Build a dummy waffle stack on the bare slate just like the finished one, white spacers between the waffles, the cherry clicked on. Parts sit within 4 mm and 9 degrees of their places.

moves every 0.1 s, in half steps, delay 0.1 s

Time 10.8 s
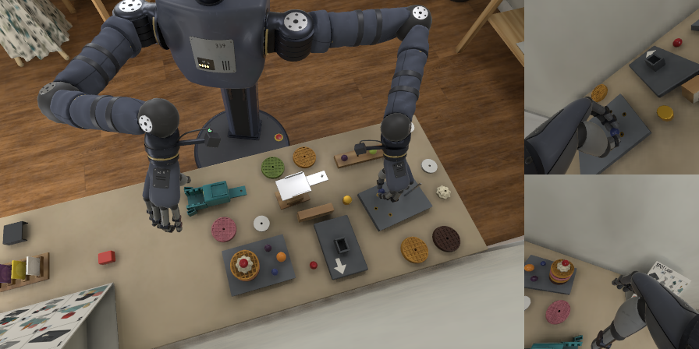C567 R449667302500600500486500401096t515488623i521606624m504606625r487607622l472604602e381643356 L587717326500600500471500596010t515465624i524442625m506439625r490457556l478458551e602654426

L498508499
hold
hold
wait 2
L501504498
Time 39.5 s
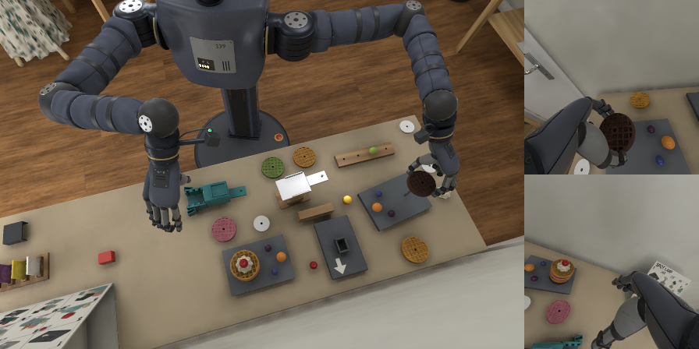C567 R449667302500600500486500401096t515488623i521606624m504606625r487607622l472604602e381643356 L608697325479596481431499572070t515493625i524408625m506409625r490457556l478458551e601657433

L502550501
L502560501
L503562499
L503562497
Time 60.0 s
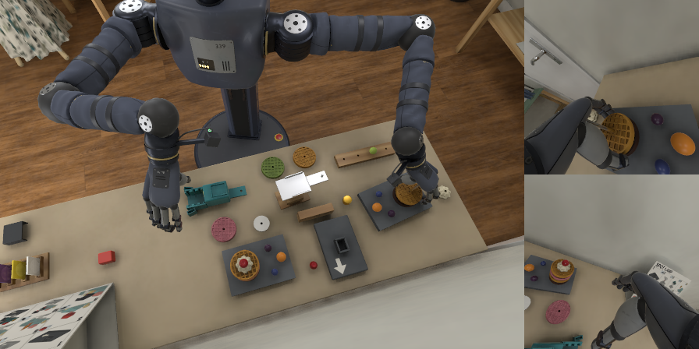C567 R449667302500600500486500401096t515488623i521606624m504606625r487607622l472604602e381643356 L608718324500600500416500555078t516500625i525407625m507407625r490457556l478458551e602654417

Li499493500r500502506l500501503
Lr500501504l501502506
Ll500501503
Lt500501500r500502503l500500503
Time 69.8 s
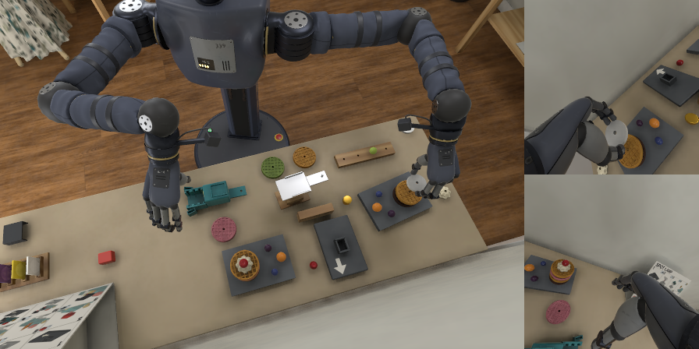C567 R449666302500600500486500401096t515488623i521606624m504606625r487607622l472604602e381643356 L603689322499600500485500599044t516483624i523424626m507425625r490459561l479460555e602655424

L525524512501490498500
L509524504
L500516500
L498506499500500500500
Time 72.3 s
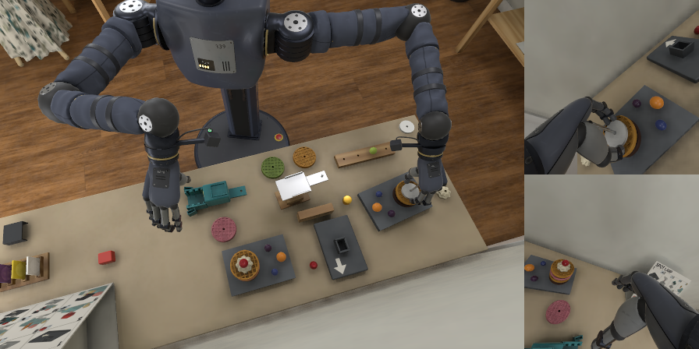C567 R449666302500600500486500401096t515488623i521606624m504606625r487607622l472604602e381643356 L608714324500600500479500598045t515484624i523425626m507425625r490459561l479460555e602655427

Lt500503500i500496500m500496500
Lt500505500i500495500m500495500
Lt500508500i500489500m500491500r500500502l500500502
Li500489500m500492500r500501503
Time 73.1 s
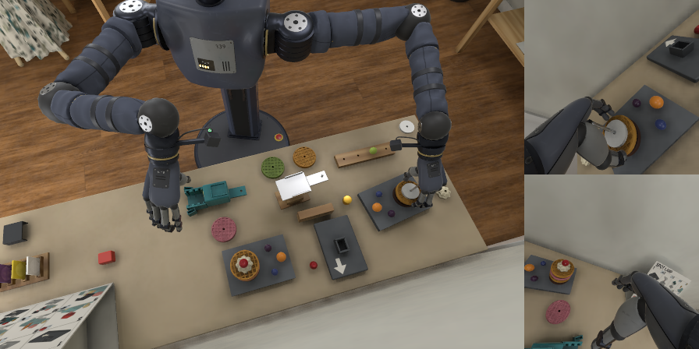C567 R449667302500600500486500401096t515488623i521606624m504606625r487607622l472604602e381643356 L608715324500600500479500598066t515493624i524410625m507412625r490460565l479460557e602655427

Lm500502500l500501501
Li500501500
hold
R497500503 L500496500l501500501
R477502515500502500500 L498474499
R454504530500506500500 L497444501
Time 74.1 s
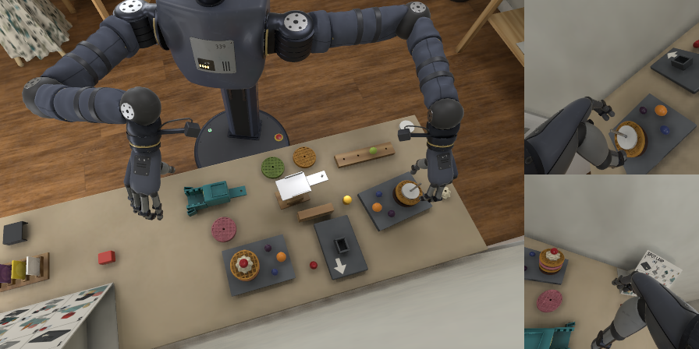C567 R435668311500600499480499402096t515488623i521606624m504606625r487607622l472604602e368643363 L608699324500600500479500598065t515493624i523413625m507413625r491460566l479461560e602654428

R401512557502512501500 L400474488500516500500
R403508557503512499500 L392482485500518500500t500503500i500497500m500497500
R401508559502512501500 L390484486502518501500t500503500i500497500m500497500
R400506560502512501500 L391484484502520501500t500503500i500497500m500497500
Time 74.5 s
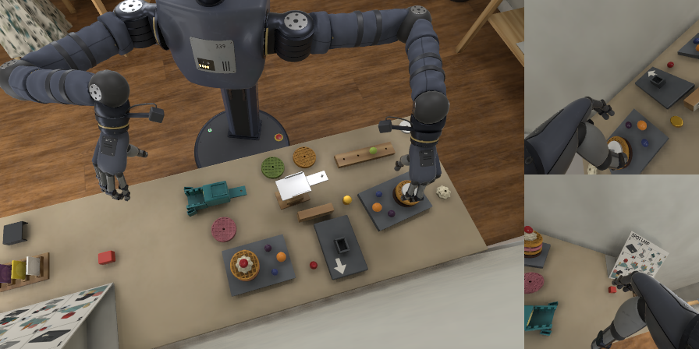C567 R415670323500600499471499404096t515488623i521606624m504606625r487607622l472604602e349645376 L588691322500600500490500599071t515496624i523410625m507410625r491460566l479461560e602655424

R403508559502512501500 L389486483500520500500t501504500i500496500m500496500
R407510559502512501500 L389488483500520500500
R409510560502510501500 L389488483499518502500t500503500i500497500m500497500
R409510560500510500500 L391492484499514502500t500503500i500497500m500497500
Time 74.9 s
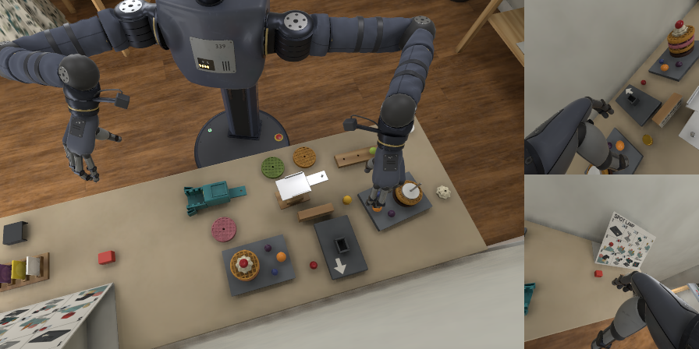C567 R394671336500600499463499407096t515488623i521606624m504606625r487607622l472604602e335648396 L565688318501600500504500600079t515500624i524406625m507406625r491460566l479461560e602655413

R405508558500512500500 L391492484500514500500t500503500i500497500
R403508557502512501500 L390494486500516500500t500503500i500497500m500497500e482494418
R405506558502512501500 L391498484500516500500t500503500i500497500m500497500
R409506560500512500500e492504572 L393506483500518500500t500503500i500497500m500496500e470492416
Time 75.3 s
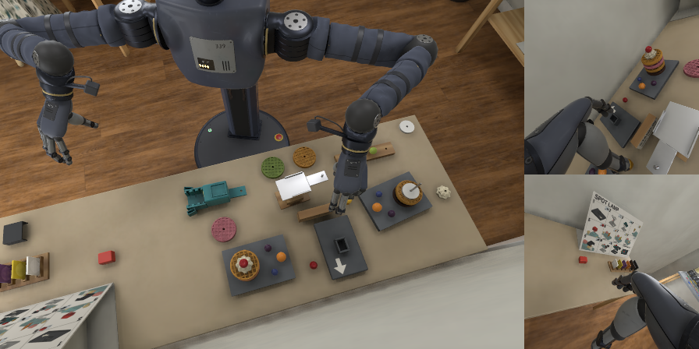C567 R374673348500600499455500410096t515488623i521606624m504606625r487607622l472604602e327651421 L541686315500600500515500599086t515504624i524402625m507403625r491460566l479461560e599654397

R413508555500512500500e502514614 L394516481502516501500
R412512552500512500500 L395522477499514502500t500503500i500498500m499497500
R431506542e512496592 L394530481499514502500t500502500e455502416
R458502527500506500500 L396532480499516502500i500499500m500498500
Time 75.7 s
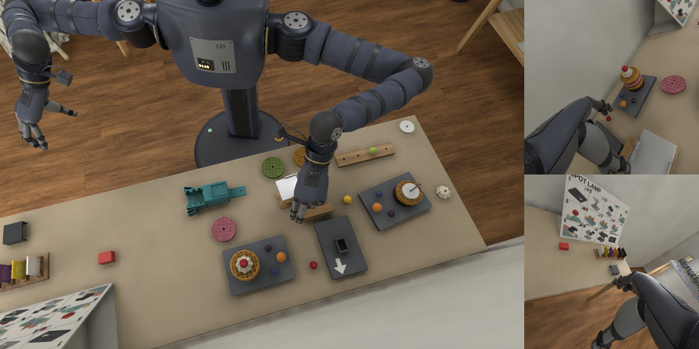C567 R355675360500600500448500415096t515488623i521606624m504606625r487607622l472604602e327652446 L518690311500600501527499596094t515508624i524399625m507399625r491460566l479461560e592655378

R479500511 L396540480500518500500
L396544480500518500500t500501500i500499500
L400546481500518500500
Re498512495 L404544483499516502500i500499500m500499500e463514467
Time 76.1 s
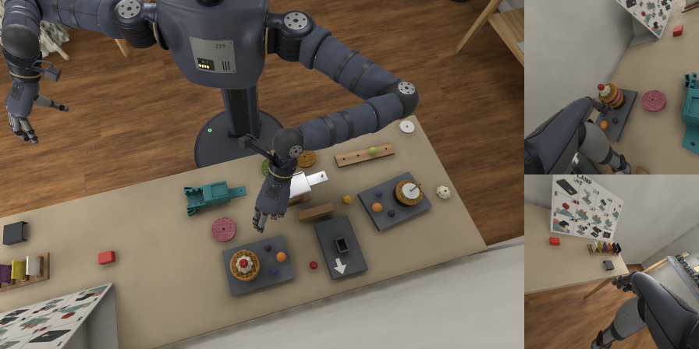C567 R349676363500600500446500416096t515488623i521606624m504606625r487607622l472604602e328653453 L496697307500600501539499592096t515509624i524397625m507397625r491460566l479461560e579656361

L406546482497516501500e434518447
L407546480498516499500t500501500m500499500
L415550481500514500500
L434552483499510502500
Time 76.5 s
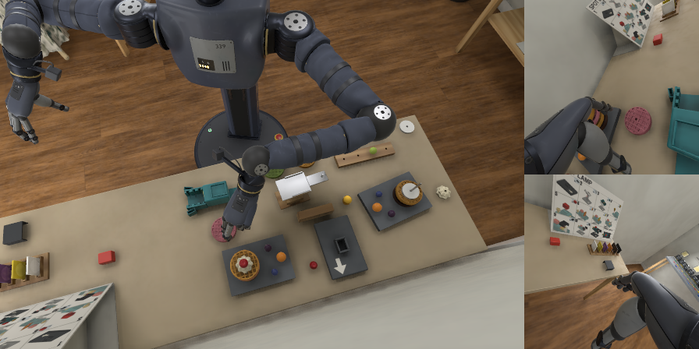C567 R349675363500600500446500416096t515488623i521606624m504606625r487607622l472604602e328654452 L475707302500600501550499587096t515510624i524397625m507396625r491460566l479461560e565661349

L460548491499506502500
L486538497
L498522499
L502508501
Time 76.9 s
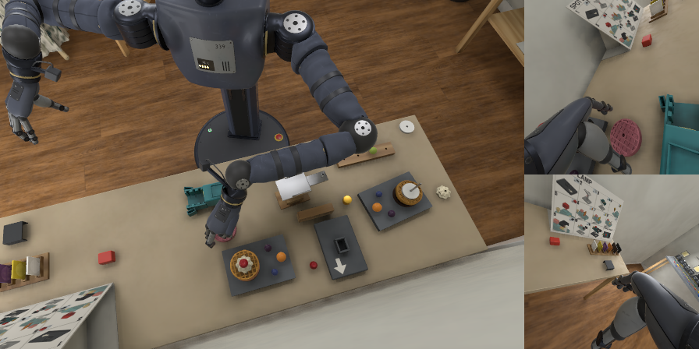C567 R349676363500600500446500416096t515488623i521606624m504606625r487607622l472604602e328654452 L465717300500600501554499584096t515511623i524397625m507396625r491460566l479461560e557666345

hold
hold
L500514500
L498530499
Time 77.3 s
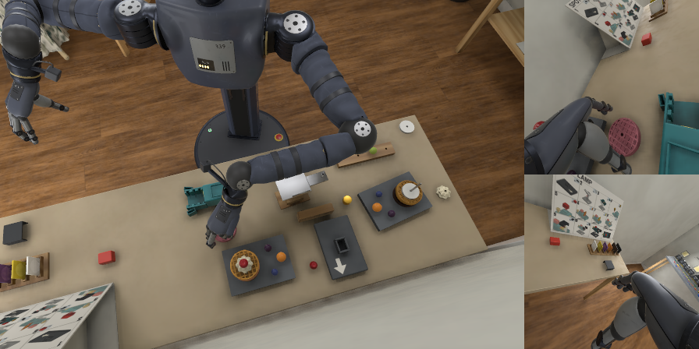C567 R349676363500600500446500416096t515488623i521606624m504606625r487607622l472604602e328654452 L466719300500600500554500584096t515511623i524397625m507396625r491460566l479461560e557667345

R500500500 L498536499
L500534500
L502526501
L502518501
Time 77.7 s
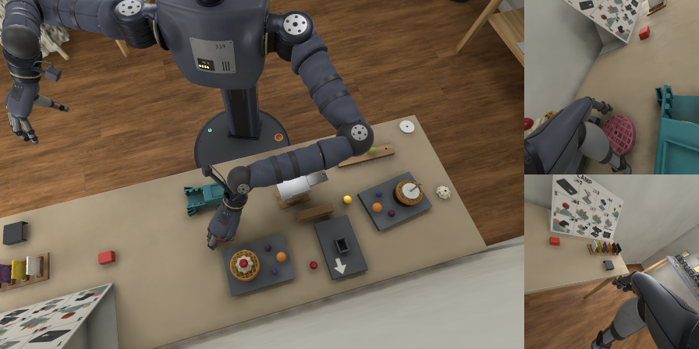C567 R349676363500600500446500416096t515488623i521606624m504606625r487607622l472604602e328654452 L465726300500600501554500584096t515511623i524397625m507396625r491460566l479461560e556670345

hold
L500504500
L500500500
Lt500490501i500507500m500509500
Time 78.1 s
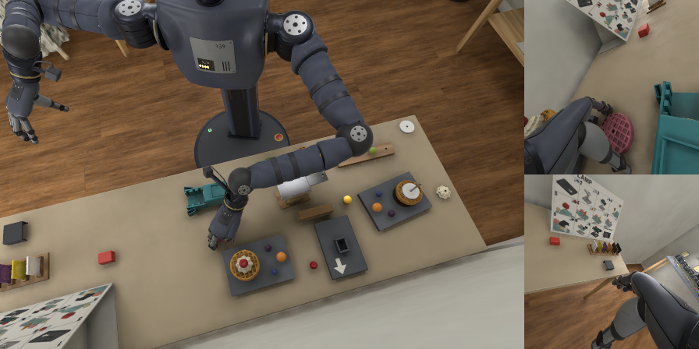C567 R349676363500600500446500416096t515488623i521606624m504606625r487607622l472604602e328654452 L465728300500600501554500584096t515511623i524397625m507396625r491460566l479461560e556672346

Lt500487501i500511500m500512500
Lt500487501i500510500m500512500
Li500509499m500506500
Lt500501499i500504500m500501500
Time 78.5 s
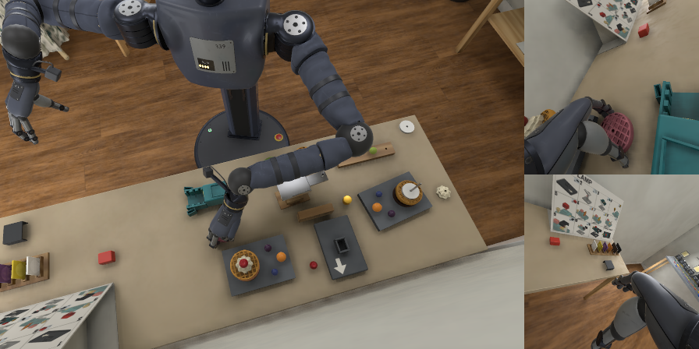C567 R349676363500600500446500416096t515488623i521606624m504606625r487607622l472604602e328654452 L465728300500600501554500584075t515498627i524408626m507408625r491460566l479461560e556672346

Lt500509498i500499500m500501500
Lt500501501i500500501m500503500l500500499
Lt501490501i500507500m500509499r500500497l500500497
Lt501484501i499510500m500510499
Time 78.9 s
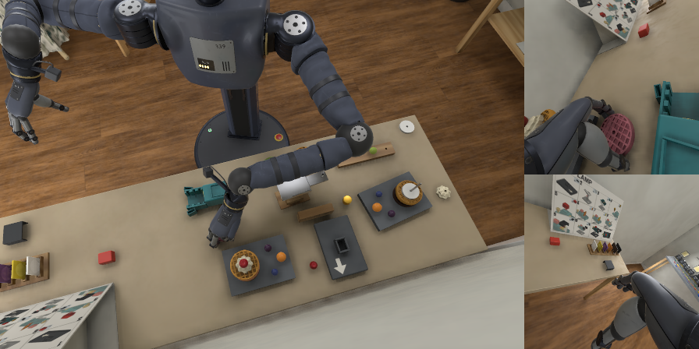C567 R349676363500600500446500416096t515488623i521606624m504606625r487607622l472604602e328654452 L465728300500600500554500584077t515502625i524410626m506410625r491460566l479461559e556672346

Lr500500497
Lr500500497l500500498
Lt500488501i500507500m500507500l501500498
Lr500500497l501499498
Lr499500497l500499498
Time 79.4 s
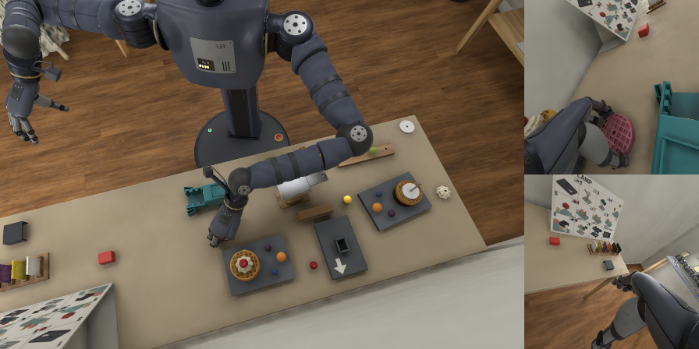C567 R349676363500600500446500416096t515488623i521606624m504606625r487607622l472604602e328654452 L465728300500600500554500584071t515499625i524413626m506413625r491460561l479461555e556672346

hold
Lt500487500i499506500r500499498l500500498
hold
L503488503r500499498l500499498
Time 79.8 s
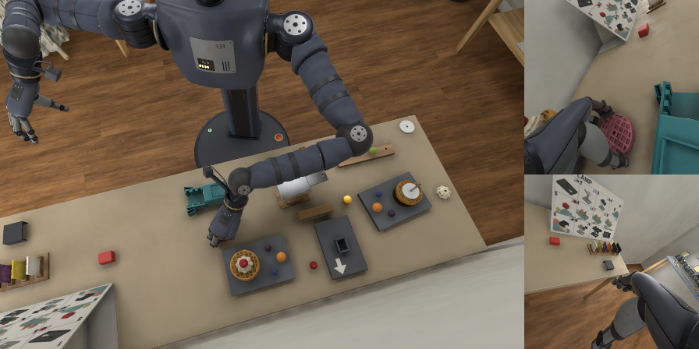C567 R349676363500600500446500416096t515488623i521606624m504606625r487607622l472604602e328654452 L465728300500600500554500584071t515499625i524414626m506413625r490460558l479460553e556672346

L508468507500498500500e508478501
L525446512498494499500
L549432518498488499500r500498499
L567426521500482500500
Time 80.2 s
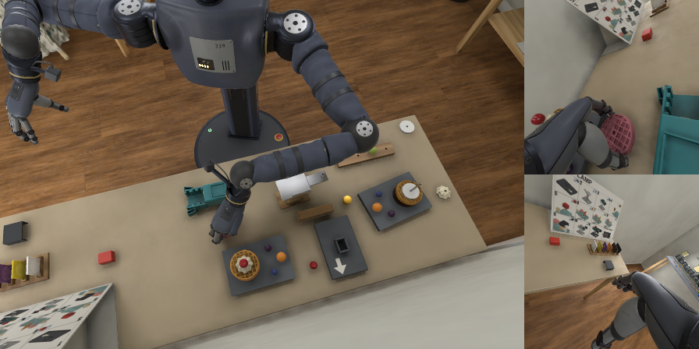C567 R349676363500600500446500416096t515488623i521606624m504606625r487607622l472604602e328654452 L469720302500600500551500586071t515499625i524414626m506413625r490459557l478459551e559668346

L575426522502478501500
L580436505503474499500
L585456479501468498500e546472532
Re500504500 L582478452501466498500e529480524
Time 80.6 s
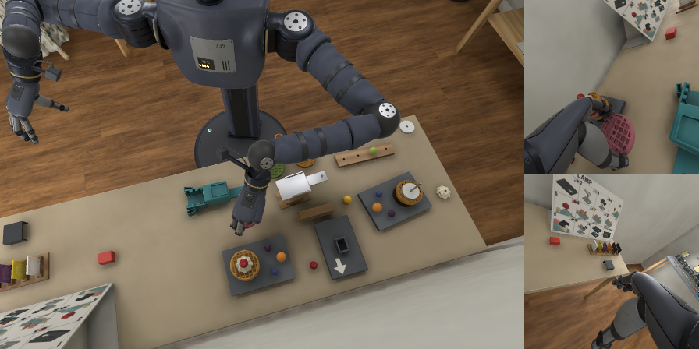C567 R349676363500600500446500416096t515488623i521606624m504606625r487607622l472604602e328654452 L485705304500600500536500593071t515499625i524414626m506413625r490457556l478459551e570661353

L574492428500468500500
L560498416502472501500
L548496413500478500500
L535498425501484498500
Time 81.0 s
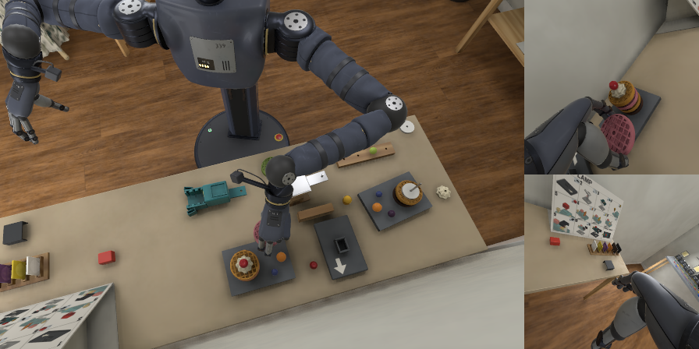C567 R349676363500600500446500416096t515488623i521606624m504606625r487607622l472604602e328654452 L500703289499600501514500599071t515499625i524414626m506413625r490457556l478459551e574659356

L523496445498488499500
L512496468498492499500
L505498487
hold
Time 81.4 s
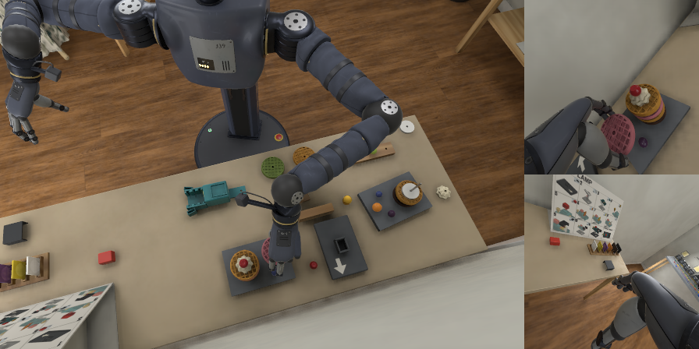C567 R349676363500600500446500416096t515488623i521606624m504606625r487607622l472604602e328654452 L505703279500600501506499600071t515499625i524414626m506413625r490457556l478459551e571659353

hold
hold
B500500503
B500500513
L502500501 B500500529
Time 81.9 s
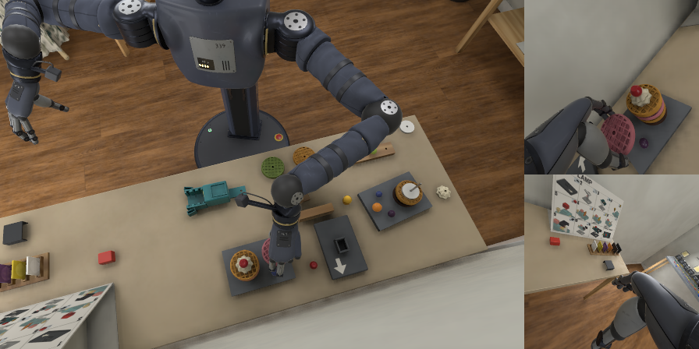C567 R349676363500600500446500416096t515488623i521606624m504606625r487607622l472604602e328654452 L505703279500600500506500600071t515499625i524414626m506413625r490457556l478459551e571659353

R503500499 L504500501 B500500544
L506500500 B500500555
B500500564
R503498499 L504500501 B500500571
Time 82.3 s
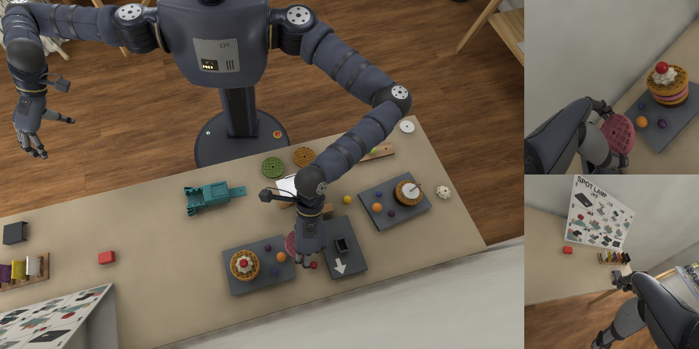C567 R359676350500600500456500410096t515488623i521606624m504606625r487607622l472604602e328654436 L524703284500600500494500600070t515499625i524414626m506413625r490457556l478459551e581659366

B500500574
B500500573
B500500570
B500500563
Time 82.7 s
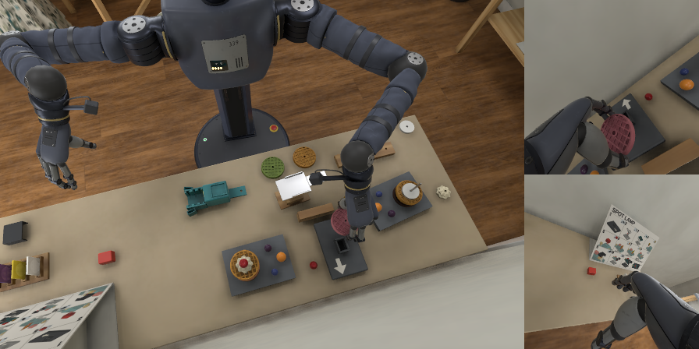C567 R382676329500600500476500403096t515488623i521606624m504606625r487607622l472604602e332654406 L557703301500600500473500596070t515499625i524414626m506413625r490457556l478459551e595659393

B500500554
R497500501 L498498499 B500500542
L496498499 B500500528
B500500513
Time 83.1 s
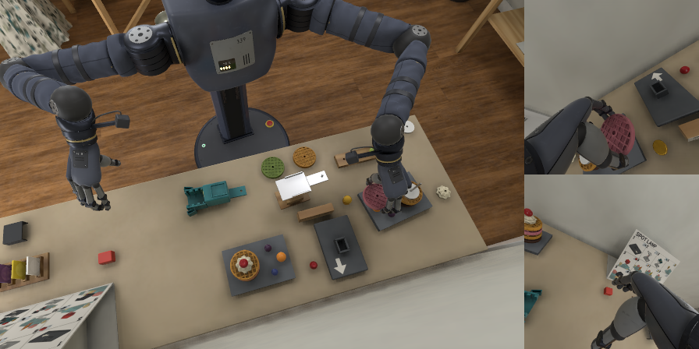C567 R402675317500600500492500400096t515488623i521606624m504606625r487607622l472604602e340654384 L579703318500600500458500591070t515499625i524414626m506413625r490457556l478459551e601659415

R495502502 L494498498
hold
hold
L502500501
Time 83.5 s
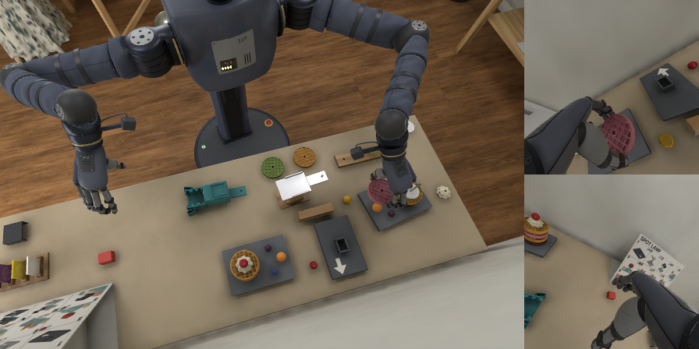C567 R404676316500600500495500400096t515488623i521606624m504606625r487607622l472604602e342654382 L581703320500600500456500590070t515499625i524414626m506413625r490457556l478459551e602659417

hold
hold
hold
L507494505500492500500t499487501m500507499r499499500
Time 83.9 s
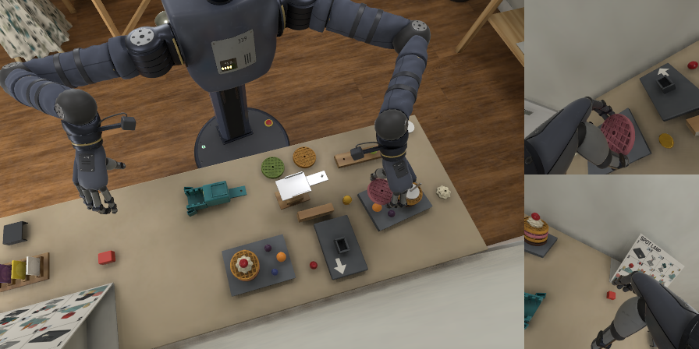C567 R404676316500600500495500400096t515488623i521606624m504606625r487607622l472604602e342654382 L581703320500600500456500590070t515499625i524414626m506413625r490457556l478459551e602659417

L518488509500482500500
L528482511500472500500
L534480511500466500500
L536476512500462500500
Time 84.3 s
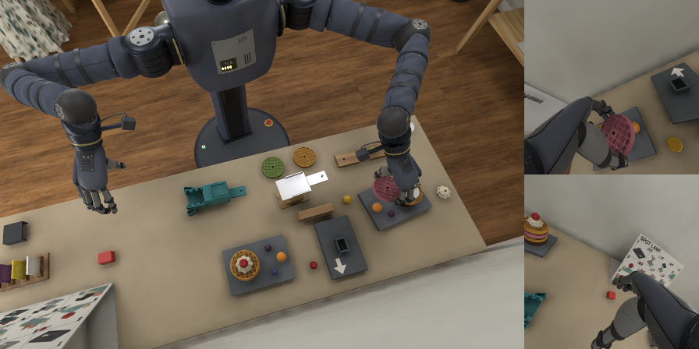C567 R404676316500600500494500400096t515488623i521606624m504606625r487607622l472604602e341654382 L586700321500600500443500582070t514499625i524414626m506413625r490457556l478459551e602659417

L536476512500462500500
L540476509501462498500
L543478506501462498500t501486501
L542478503500462500500
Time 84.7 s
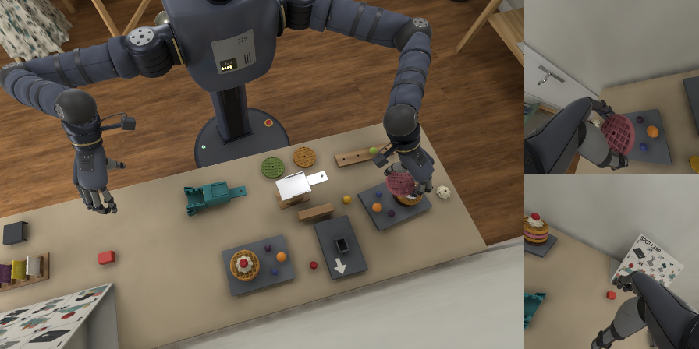C567 R404676316500600500495500400096t515488623i521606624m504606625r487607622l472604602e341654382 L594695324500600500422500562070t514499625i524414626m506413625r490457556l478459551e601657416

L542478503500462500500e493486485
Re501494503 L544476504500462500500e492482482
L544478504501464498500e491484479
Re501506498 L536492501501470498500
